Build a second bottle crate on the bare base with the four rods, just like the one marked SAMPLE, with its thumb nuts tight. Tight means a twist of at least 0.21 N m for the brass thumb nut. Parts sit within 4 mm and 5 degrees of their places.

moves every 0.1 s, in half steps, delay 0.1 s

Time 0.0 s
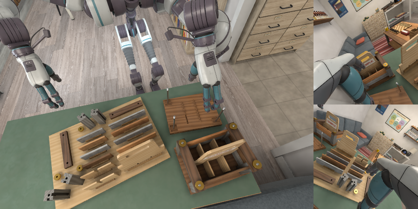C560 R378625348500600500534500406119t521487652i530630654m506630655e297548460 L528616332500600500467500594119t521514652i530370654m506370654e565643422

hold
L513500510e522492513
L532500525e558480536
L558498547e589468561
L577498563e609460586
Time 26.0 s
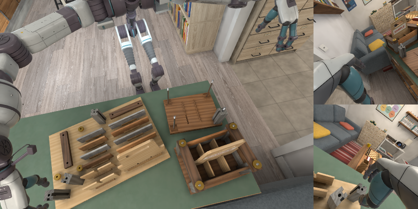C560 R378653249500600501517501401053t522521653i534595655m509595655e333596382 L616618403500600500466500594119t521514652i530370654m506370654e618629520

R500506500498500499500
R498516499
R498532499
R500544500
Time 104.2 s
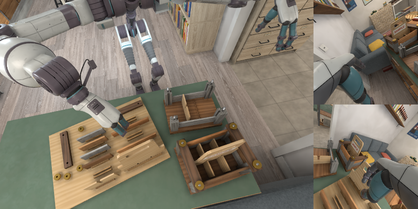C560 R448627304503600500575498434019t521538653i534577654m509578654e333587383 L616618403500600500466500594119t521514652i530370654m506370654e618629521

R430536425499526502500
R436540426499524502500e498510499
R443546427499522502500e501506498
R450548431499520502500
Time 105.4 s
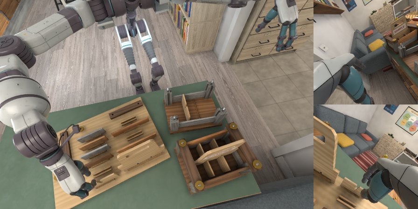C560 R417657262501600501544500410019t521538653i534577654m509578654e338598378 L616618403500600500466500594119t521514652i530370654m506370654e618629521

R497522482
R501508494
hold
R499500502500502500500
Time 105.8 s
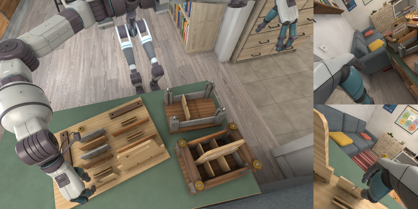C560 R416661258500600500543500410019t521538653i534577654m509578654e340600376 L616618403500600500466500594119t521514652i530370654m506370654e618629521

R500500500
R500500500500500500500
R500502500
R500506500
R500514500499498502500
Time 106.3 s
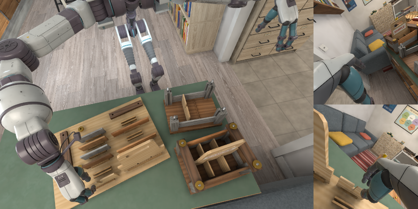C560 R416661259500600500543500410019t521538653i534577654m509578654e340600377 L616618403500600500466500594119t521514652i530370654m506370654e618629521

R500528500
R500542500t500502500i500499500m500498500e505508496
R501544498t500506500i500496500m500495500
R502536501
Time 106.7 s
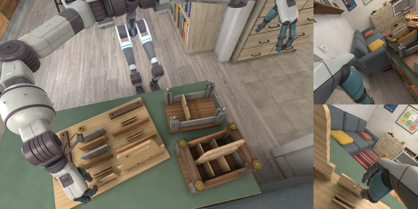C560 R416667259499600500544500410018t521539653i534577654m509577654e341602376 L616618403500600500466500594119t521514652i530370654m506370654e618629521

R499524502t500505500i500496500m500495500
Rt500505500i500496500m500495500
R500500500t500505500i500496500m500495500
Rt500505500i500496500m500495500
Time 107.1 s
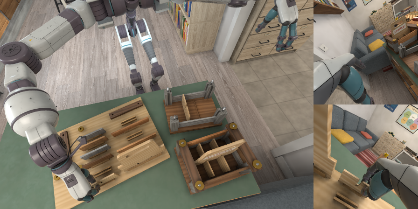C560 R416672258500600500544500410006t521545654i534572654m509571655e341604376 L616618403500600500466500594119t521514652i530370654m506370654e618628521

Rt500500499i500496500m500500499
Rt501508497i499498499m499496498
Rt502521492i498493497m499490495
R500496500t504533486i497487494m498485492
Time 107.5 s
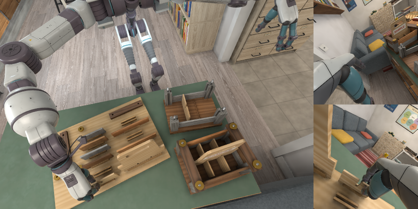C560 R416672259500600500544500410003t521546653i534569655m509569654e341604376 L616618403500600500466500594119t521514652i530370654m506370654e618628521

R500476500t505535484i497485493m498483491
R500452500
R500440500i497485494
R500444500t504533485
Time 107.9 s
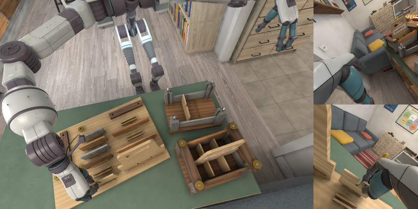C560 R416667258500600500544500410000t521549653i533569654m508569654e341603376 L616618403500600500466500594119t521514652i530370654m506370654e618628521

R500468500
R501488498
R501500498e504490498
Re504492498
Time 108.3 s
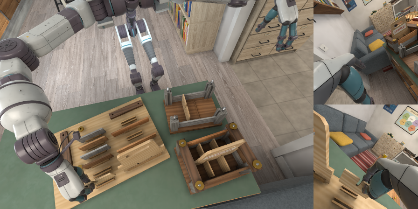C560 R416660259500600500544500410000t521549653i533570654m508569654e340600377 L616618403500600500466500594119t521514652i530370654m506370654e618628521

Le500502496
hold
hold
R487482518
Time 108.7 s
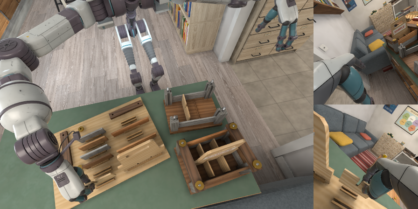C560 R416660259500600500544500410000t521549653i533570654m508569654e341600376 L616618403500600500466500594119t521514652i530370654m506370654e618629521

R476466542e456482528
R484446567501492498500e442478540
R508438586501484498500e448480537
R543442590500476500500e463486527
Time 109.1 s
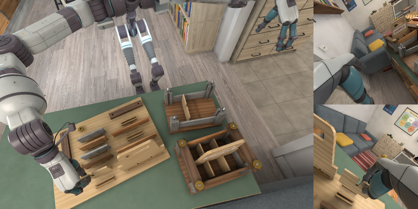C560 R413653267500600499546500411000t521549653i533570654m508569654e332597382 L616618403500600500466500594119t521514652i530370654m506370654e618629520

R575446585500468500500e485484510
R591456583503466499500e505486499
R598454578503466499500e513484494
R599458576503464499500e521486487
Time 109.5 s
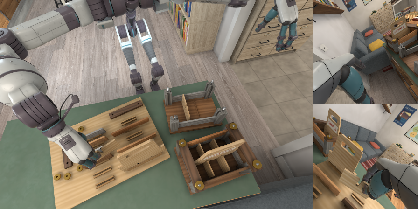C560 R426641286500600498563498422000t521549653i533570654m508569654e328594386 L616618403500600500466500594119t521514652i530370654m506370654e618629521

R600458574501464498500e529486482
R603458574502464497500i497484493e535482479
R603460574504464498500e542482476
R605460570503464499500e548484473
